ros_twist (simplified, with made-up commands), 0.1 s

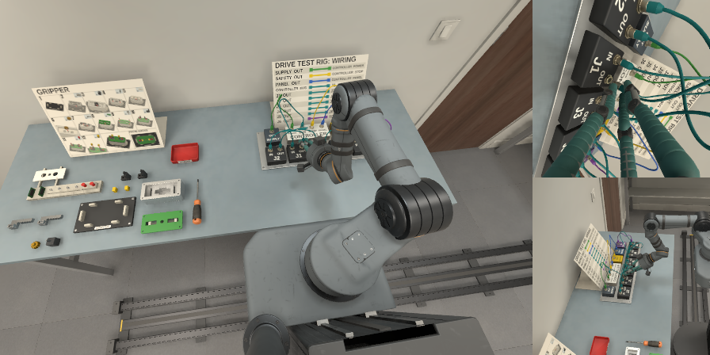R 581 -86 88, 81 13 -57, 12 92 38, 16. Base. Head -8 62. Camera 3 160 912, 46 -7 -88, -14 -99 0

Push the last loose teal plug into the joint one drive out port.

twist: {linear: {x: -0.009, y: 0.000, z: -0.027}, angular: {x: 0.09, y: 0.07, z: 0.00}}
gripper: {position: 0.000}
cmd_vel: {linear: {x: 0.000, y: 0.000}, angular: {z: 0.00}}
head: {pan: 0.00, tilt: 0.00}
